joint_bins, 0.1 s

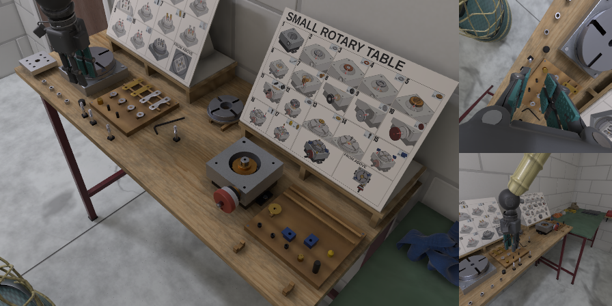R joints 145 4 25 118 -35 -33 123, 633 -46 1003, 5 0 -100, 96 26 5, 30. Torso joints 655. Base. Camera 181 -946 1650, 53 45 -71, 65 -76 0

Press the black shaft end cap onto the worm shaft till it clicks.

122 128 134 124 124 124 121 69 128 128 128 128
